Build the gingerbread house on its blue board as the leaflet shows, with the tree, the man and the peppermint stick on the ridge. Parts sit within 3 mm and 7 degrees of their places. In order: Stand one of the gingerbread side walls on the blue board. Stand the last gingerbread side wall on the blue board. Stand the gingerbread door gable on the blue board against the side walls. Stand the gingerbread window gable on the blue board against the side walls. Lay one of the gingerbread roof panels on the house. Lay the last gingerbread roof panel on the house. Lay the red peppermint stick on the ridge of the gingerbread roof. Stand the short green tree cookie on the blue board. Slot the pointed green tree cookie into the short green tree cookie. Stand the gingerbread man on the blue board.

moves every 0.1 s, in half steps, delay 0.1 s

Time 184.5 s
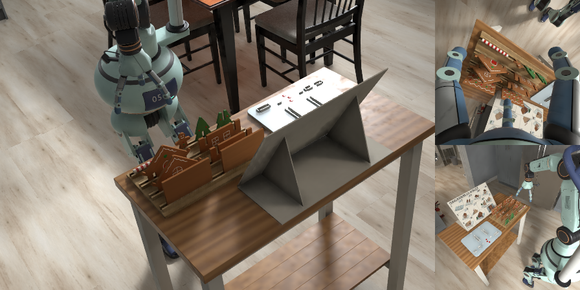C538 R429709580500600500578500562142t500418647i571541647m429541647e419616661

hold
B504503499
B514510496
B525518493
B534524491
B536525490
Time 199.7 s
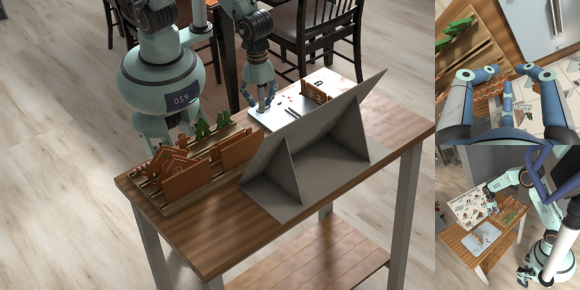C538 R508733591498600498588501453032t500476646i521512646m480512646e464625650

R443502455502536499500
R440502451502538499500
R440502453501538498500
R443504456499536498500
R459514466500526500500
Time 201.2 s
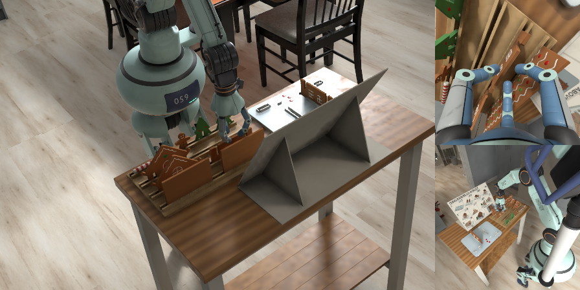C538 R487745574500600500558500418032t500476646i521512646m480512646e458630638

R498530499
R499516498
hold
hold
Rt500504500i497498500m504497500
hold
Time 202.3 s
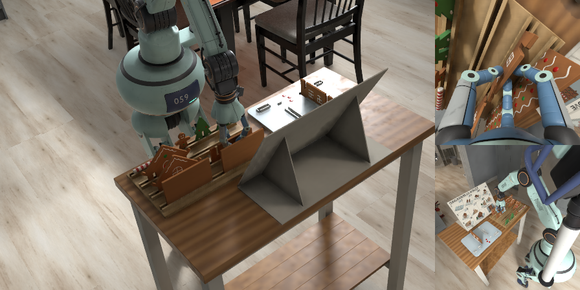C538 R487750574500600500558500418018t500483646i515509646m486508647e459633636

Rt500504500i496498500m505497500
Rt500504500i496498500m505497500
Rt500499500i496497500m500500499
R500496500i496497500m499500499
R500482500i496497500
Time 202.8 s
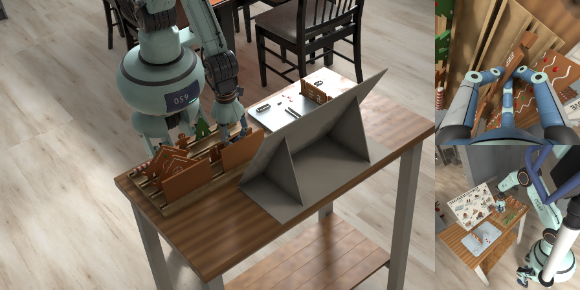C538 R487750574500600500558500418010t500485647i510507647m490507647e459633636

R502464501500498500500i495497500
R509452516500488500500t500509496i490494494m510494495
R518450532501478502500t500518490i481488485m521488486
R523466543501470502500t500524486i476484478m526484479
R526488551502466501500i478485480
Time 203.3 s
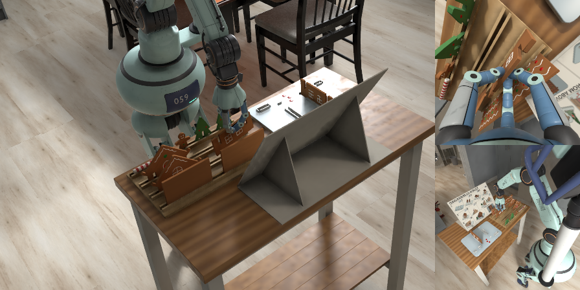C538 R490740578500600500567500425002t500487646i505504645m493505644e458628641

R529502554502464501500i477485479
R533504553501464502500
R533502547500464500500
R533500542502464499500
R535500540502464501500
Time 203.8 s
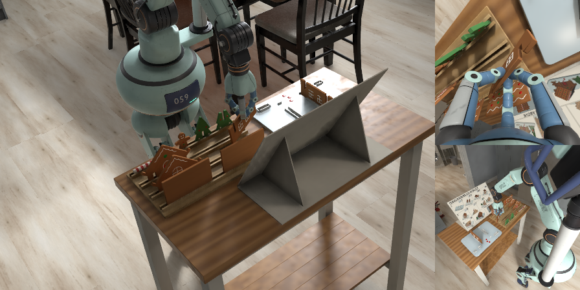C538 R499740593499600500589501455002t500487646i504504645m494505644e460624650

R539500539502464501500
R541502534502464501500
R545502531500464500500
R550502527500462500500
R552502526500464500500
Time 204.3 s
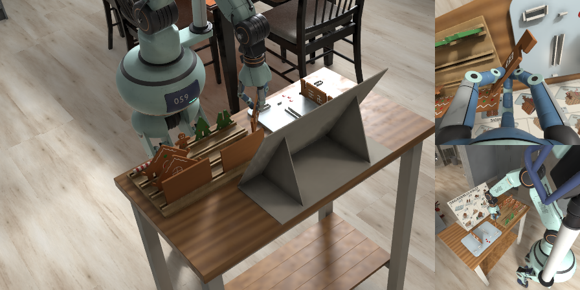C538 R510740602497600500599503488002t500487646i504504645m494505644e465624653

R552502526501464502500
R551502524501464502500
R552502526500464500500
R550502527500464500500
R548500527500464500500
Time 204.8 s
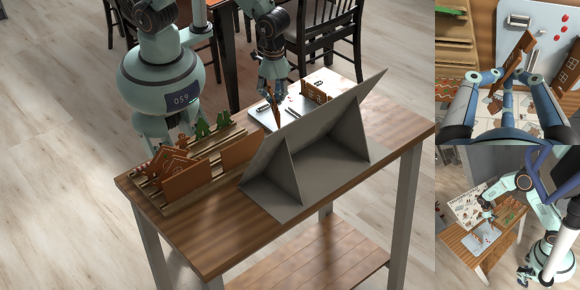C538 R523741609496600499598504519002t500487646i504504645m494505644e471626654

R547500530500464500500
R548502529500464500500
R550506527500466500500
R539518518500472500500
R522528510500482500500
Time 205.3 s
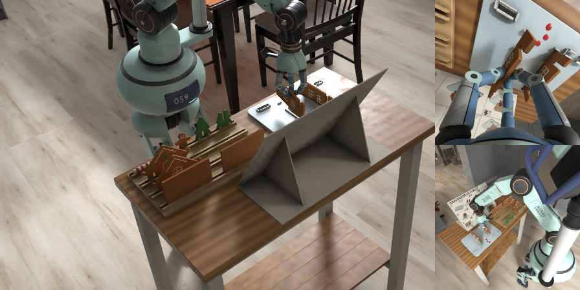C538 R536742616496600497586505550002t500487646i504504645m494505644e478629657

R509520503500492500500
hold
hold
hold
R497498503488500489500
R495498506480498481500
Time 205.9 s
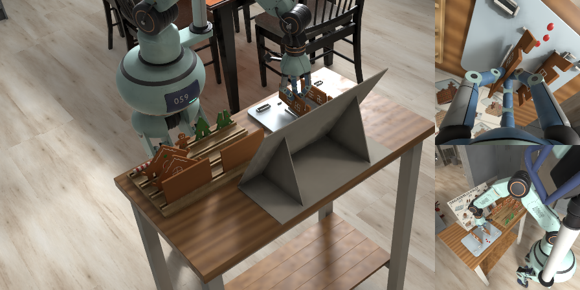C538 R538745617496600497584505555002t500487646i504504645m494505644e481632656

R495504506485498486500
R496516501
R499518498
R499516498
R498512501
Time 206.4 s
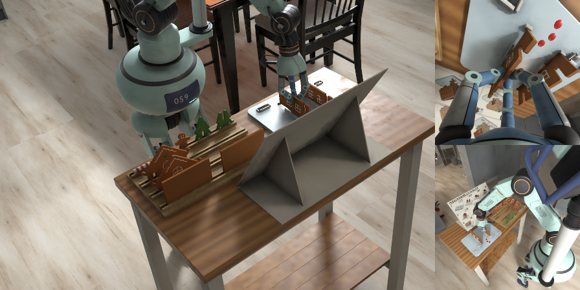C538 R537748617505599488583503555002t500487646i504504645m494505644e478628659

R498512501
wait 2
Rt500516491i482488486m518489487
Rt500506497i494496496m507496496
Rt500499500i501500500m499500500
Rt500497500i502501500m497501500
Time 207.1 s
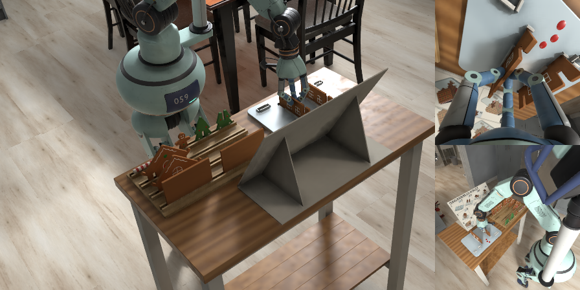C538 R537750617505599488583503555003t500487646i505505645m494505644e478629658

Rt500495500i504502500m496502500
Rt500489500i513506500m490505501
Rt500489501i514506501m490505502
Rt500496500m491504501
R500484500t500501500m495502501
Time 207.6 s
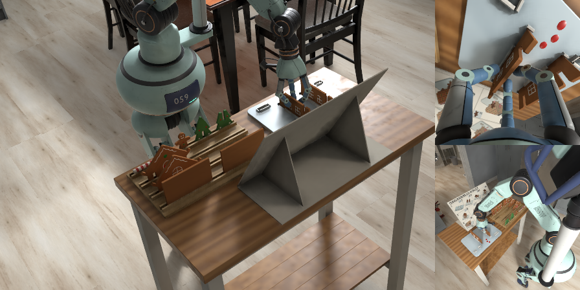C538 R537750617505599488583503555028t500474646i517511646m483510646e479629658

R500464500t500502500
R489446493500506500500
R476436484500512500500m499501500
R453446468502522499500
R432468455502532501500
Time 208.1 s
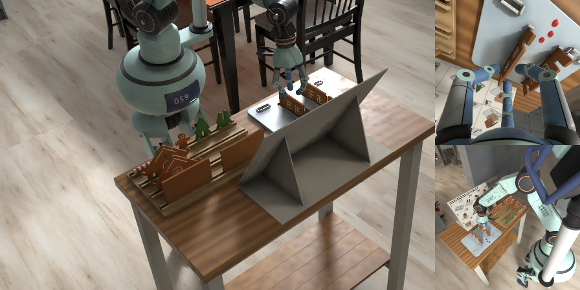C538 R533738615505599487587502550032t500476646i521512646m480512646e473624660

R421480446502538501500
R419484445504540501500
R416488450504538501500
R410490450502538501500
R412494451502536501500
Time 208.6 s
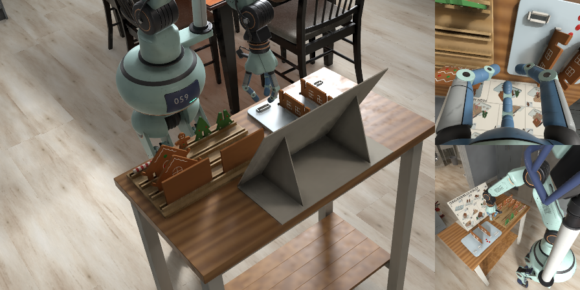C538 R511733601501600490599501517032t500476646i521512646m479512646e462620658

R411494447502538501500
R418494449504538501500
R419492451504538501500
R421492453502538499500
R417490452502538499500
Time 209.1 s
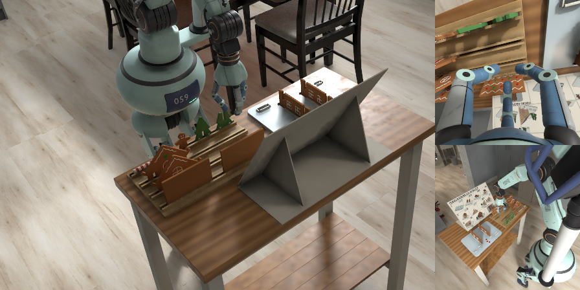C538 R486731586498600494597501478032t500476646i521512646m479512646e453619653

R416490450502538499500
R414492450502538499500
R414494449502538499500
R417494452502538499500
R418492449502538499500
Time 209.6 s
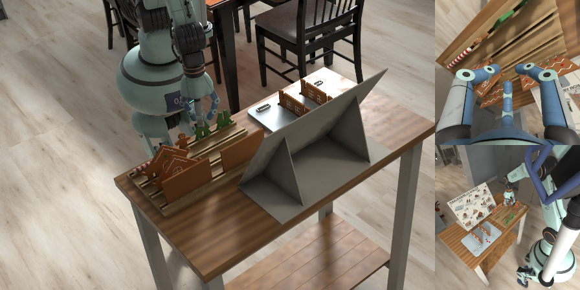C538 R465729574498600497585500448032t500476646i521512646m479512646e447620648

R419490447502538499500
R417492447501536498500
R417492452501536498500
R433506464500528500500
R455524476500518500500
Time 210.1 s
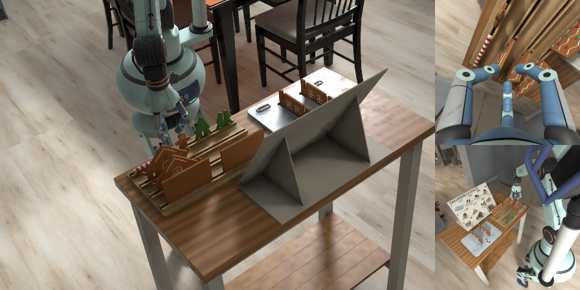C538 R443726560500600500563500422032t500476646i521512646m479512646e440625639

R478522490
R493510498
R500502500498500501500
hold
hold
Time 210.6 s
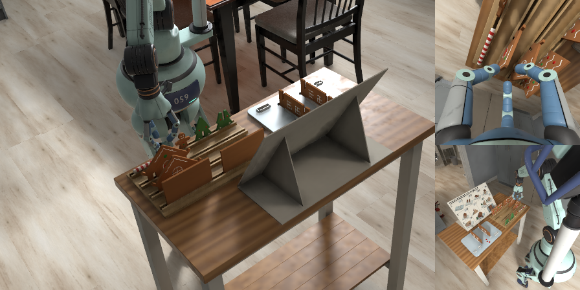C538 R439730558500600500558499419032t500476646i521512646m479512646e437627635

R502514501
R504532505
R504542505
R502546501
R502542499
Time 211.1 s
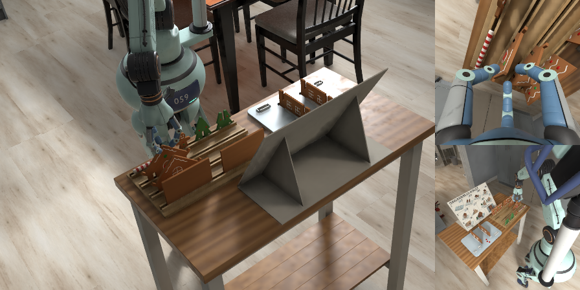C538 R440737559500600500558500419032t500476646i521512646m479512646e438629634

R500530500
R498520501
hold
R500500500
hold
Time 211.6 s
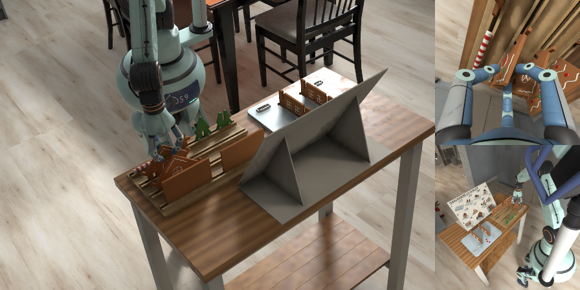C538 R440743559500600500558499419032t500476646i521512646m479512646e438631631

Rt500502500i499499500m501499500
Rt500504500i496498500m504498500
Rt500504500
Rt500504500i496498500m504498500
Rt500504500i496498500m504498500
Rt500504500i496498500m504498500
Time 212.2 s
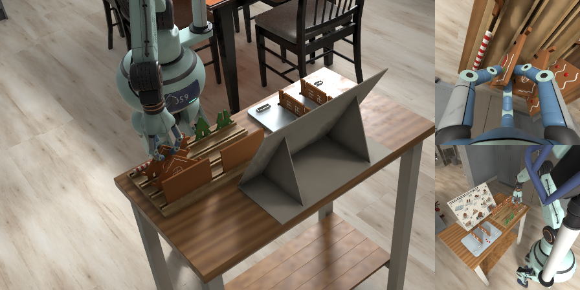C538 R440743559500600500558499419022t500481646i517510646m483510646e438631631

Rt500504500i496497500m504498500
Rt500504500i496497500m504497500
Rt500504500i496497500m504497500
Rt500501500i496497500m504497500
Rt500499500i495497500m500499500
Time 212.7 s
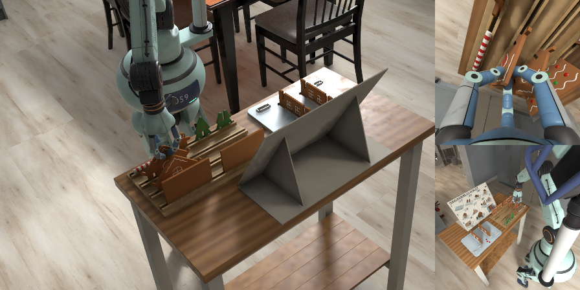C538 R440743559500600500558499419011t500486647i512507647m489507647e438631631

R500484500i495497500m499500500
R498462499i494496499
R506438505501502502500t500503499i496497498m503498499
R521422515t500513494i486491490m515492491
R545430532t500521488i478487482m524486483
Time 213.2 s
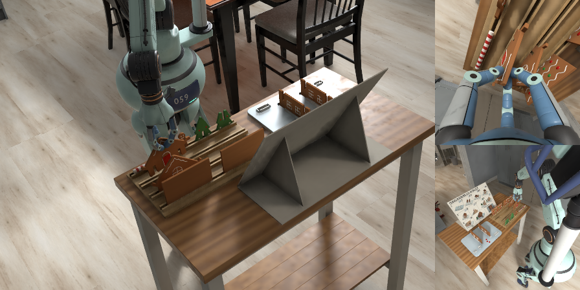C538 R441733559500600500558500418007t500485647i506504647m490506646e438628634

R567456551502500499500t500524485i475484478m526485479
R583478561t500523486i476484479
R591490560502500501500i475484478
R591496560502502501500
R592496562
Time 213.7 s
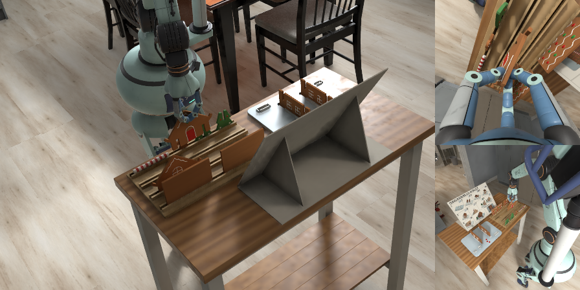C538 R461724574499600500557501418002t500487646i504504645m494504644e444620647

R588494565
R584496565502500499500
R585496567504502499500
R588498565
R591498567502500499500
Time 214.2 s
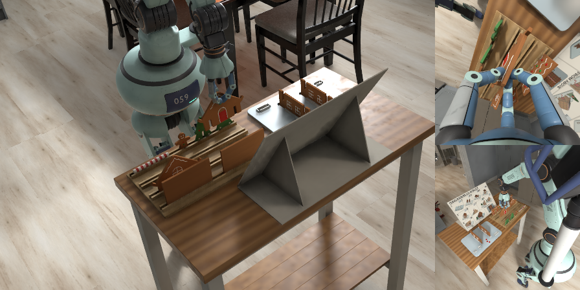C538 R487723594498600501556502417002t500487646i504504645m494504644e451616658

R588498564502500499500
R588498564
R590496563502502499500
R590496565
R591498567504500499500
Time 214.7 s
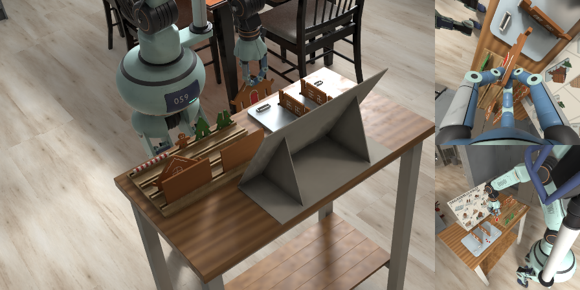C538 R509722610497600502555503417002t500487646i504504645m494504644e456616662

R589498567504500499500
R590496565502502499500
R586496564
R580496559502500499500
R561506544
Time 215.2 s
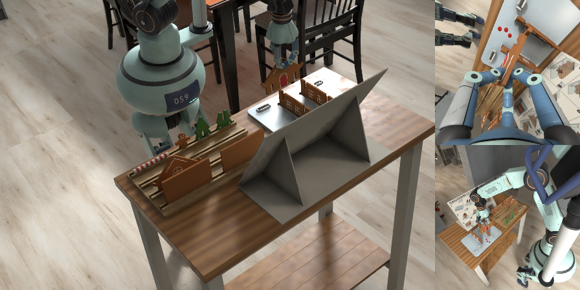C538 R532721628497600503555504416002t500487646i504504645m494504644e466619665

R538522522502500499500
R517522509
hold
R500500500
hold
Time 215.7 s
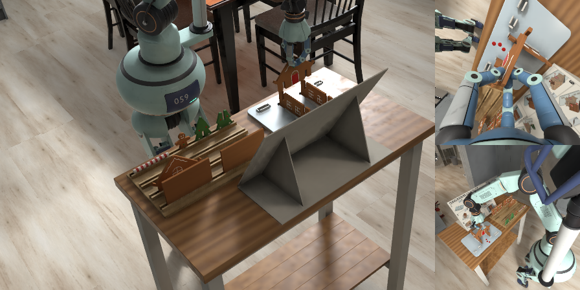C538 R540725633497600504555505417002t500487646i504504645m494504644e473622665

hold
R502506499497500503500
R506516498492502509500
R506524498492502507500
R502526499
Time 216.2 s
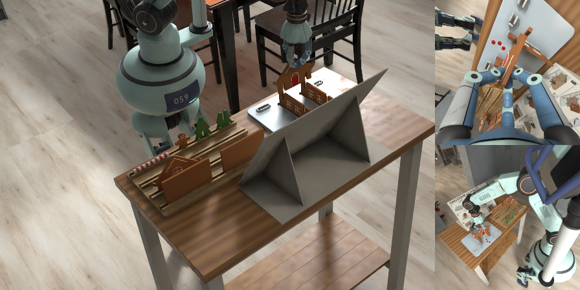C538 R540727632493600501554504416002t500487646i504504645m494504644e474623665

R500526500
R499526498
R499518498
R500508500
hold
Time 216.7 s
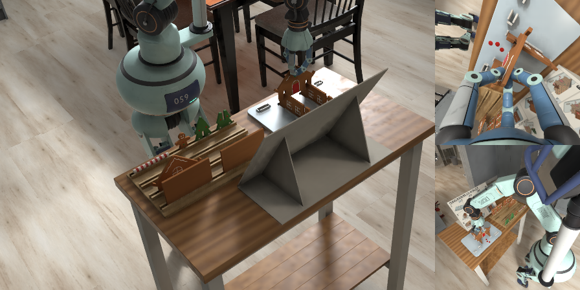C538 R540733632493600500554503416002t500487646i504504645m494504644e477625664

hold
R499504502499500502500
R499510502
R501512502
R501510502
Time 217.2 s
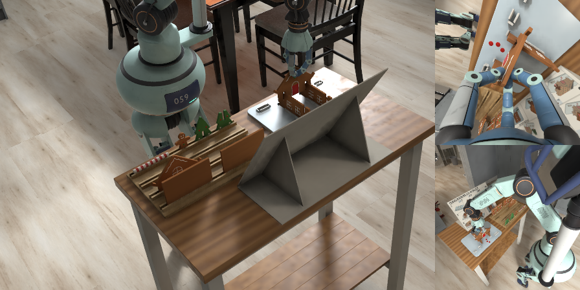C538 R540734632492600499554503416002t500487646i504504645m494504644e478626664

R501512502
R502518499
R502522499
R500524500
R498522501
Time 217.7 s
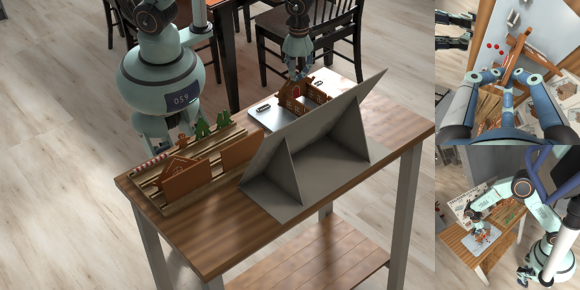C538 R540739633492600499554504416002t500487646i504504645m494504644e480627663

R500520500
R500512500
R500504500
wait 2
Rt500512494i487491490m513492491
Rt500499500i499500500m501500500
R500498500t500498500i502501500m498501500
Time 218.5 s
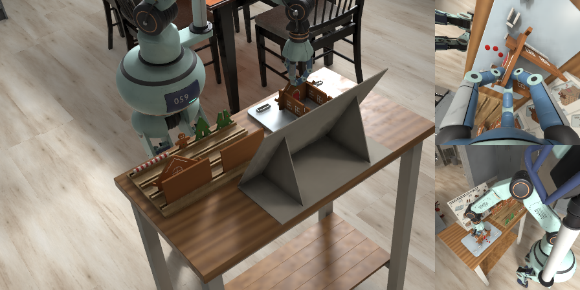C538 R540742633492600499554503416002t500487646i504504646m494505644e481629663

Rt500496500i503502500m497502500
Rt500491500i512506500m491505500
Rt500489500i513506500m489505501
Rt500495500i511505501
Ri506503501m494503501
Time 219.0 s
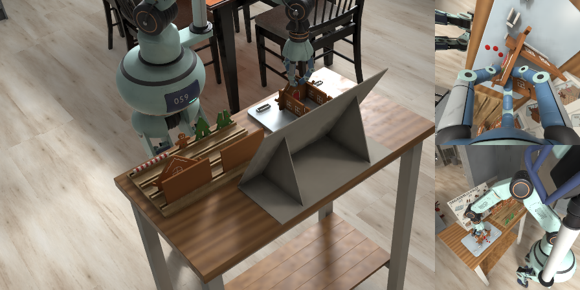C538 R540742633492600499554503416022t500477646i514509646m486509645e481629663

R500494500
R500474500i502500500
R494452495
R485436484i501500500
R467438468500498500500
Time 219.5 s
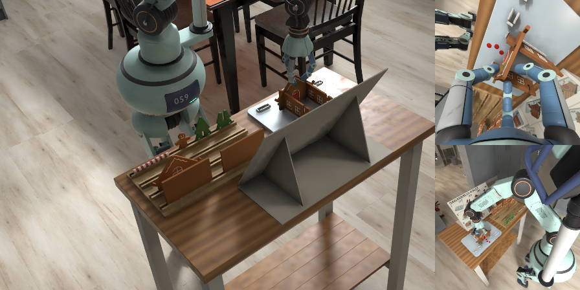C538 R539735632492600499554503416032t500476646i521512647m480512646e477625664

R445460448
R426480432499500498500
R418492427501500498500
R414496423
R419498424500498500500
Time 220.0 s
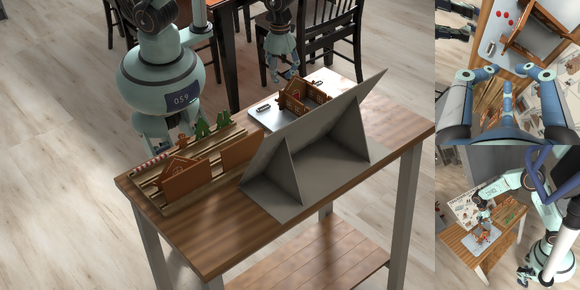C538 R524727618494600499555503416032t500476646i521512647m480512646e467621662

R421500425
R421498423498498499500
R423498423
R422500421499500498500
R420500420
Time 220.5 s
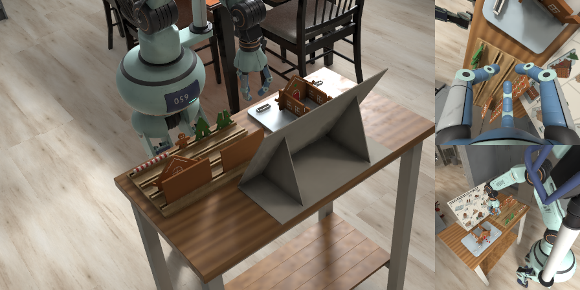C538 R501727595496600499556502417032t500476646i521512647m480512646e458620654

R416498423
R414498428498498499500
R416502429
R417504431500498500500
R419504430500500500500
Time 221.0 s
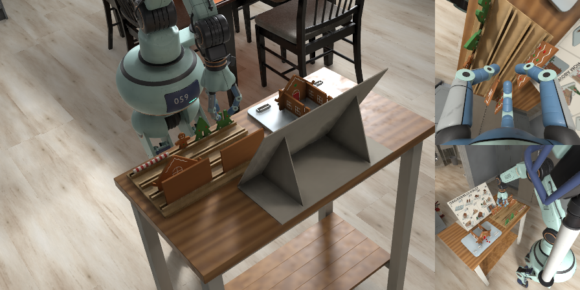C538 R480726576498600499557501418032t500476646i521512647m480512646e452622647

R418500427499500498500
R417498425
R419498424499498498500
R424500427
R436506440
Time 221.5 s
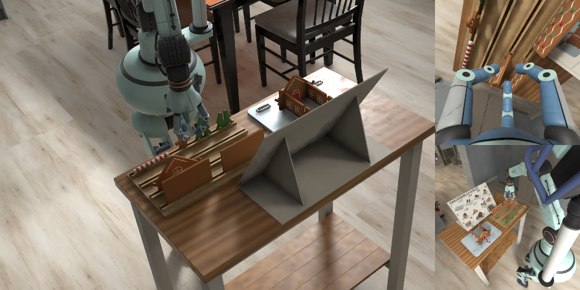C538 R458726556500600500558500418032t500476646i521512647m480512646e445629634

R460520464498500501500
R481526485
R494516495
hold
hold
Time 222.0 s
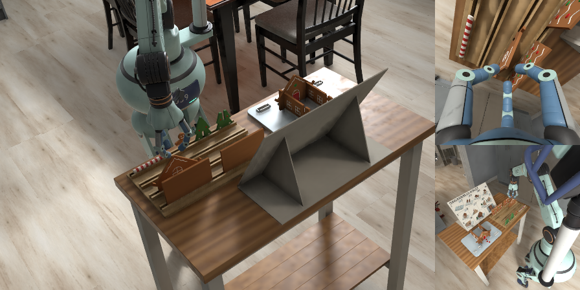C538 R448730547500600500558500418032t500476646i521512647m480512646e441635627

hold
R502518499
R502536499
R501542498
R499538498
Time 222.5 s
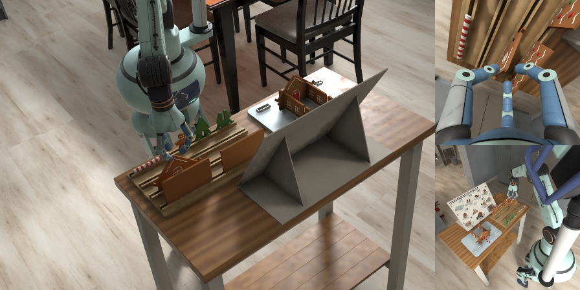C538 R448734547500600500558500418032t500476646i521512647m480512646e441636626

R498534501
R498528501
R500516500
hold
hold
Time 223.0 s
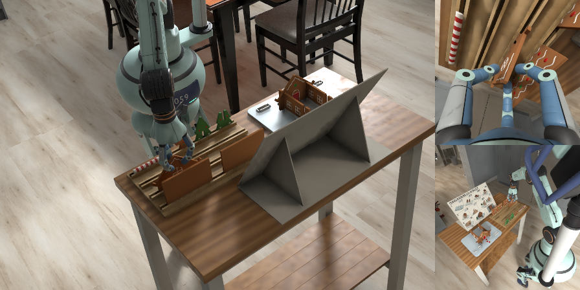C538 R448742546500600500558500418032t500476646i521512647m480512646e441639623

hold
Rt500505500i496498500m503498500
hold
Rt500505500i495497500m503498500
Rt500505500i495497500m504498500
Rt500505500i495497500m503498500
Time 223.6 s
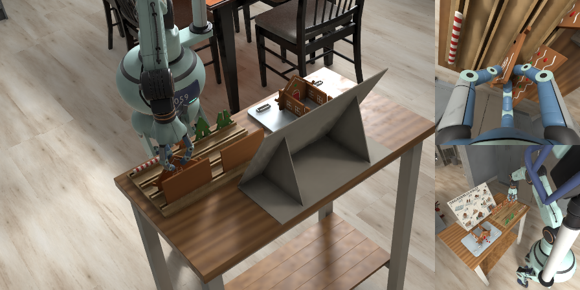C538 R448742546500600500558500418022t500482646i516509647m483510646e441639624

Rt500505500i495497500m504498500
Rt500505500i495497500m504498500
Rt500505500i495497500m504498500
R500490500t500499500i494496499m504498500
R500470500i494496499m500499500
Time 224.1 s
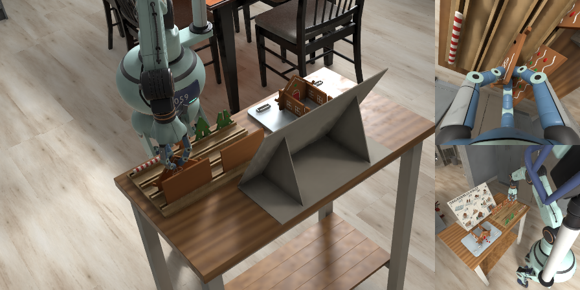C538 R448742546500600500558500418011t500487647i511507648m488508647e441639624

R509448503t500507497i494495496m504497497
R522430510t500518492i486490490m515491491
R540434523502500501500t500525486i478486482m523486483
R563456542t500525484i477483479m522484482
R583474553t500524486i475483478m522485482
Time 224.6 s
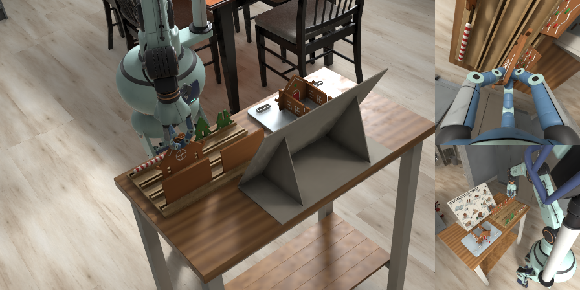C538 R454728550499600500558500418003t500489646i505506646m494506644e443634629

R592486556t500523486
R592492556
R589496553502502501500
R591496554
R596496557
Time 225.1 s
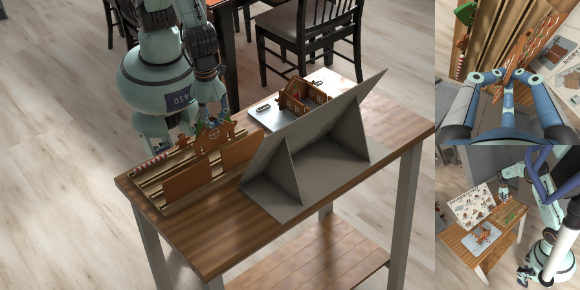C538 R479724565498600501557502418002t500489646i505506645m494506644e451627639

R597496559502500499500
R596494555
R593492554502502499500
R594492555
R594494557502502499500
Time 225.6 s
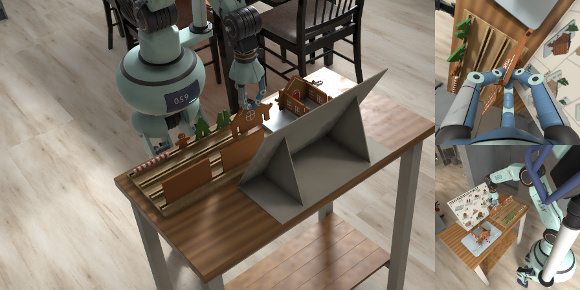C538 R507723582498600502556503417002t500489646i505506645m494506644e463626647

R593494560
R592494558502500499500
R594498557
R594500557502500499500
R594498555502502499500
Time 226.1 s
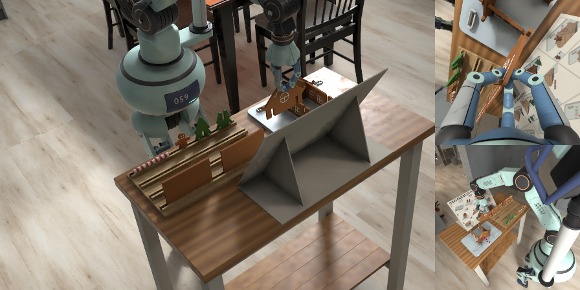C538 R530722597497600503556504417002t500489646i505506645m494506644e471628651

R591496554
R583498548502500499500
R568506538
R544522522502500499500
R524526512
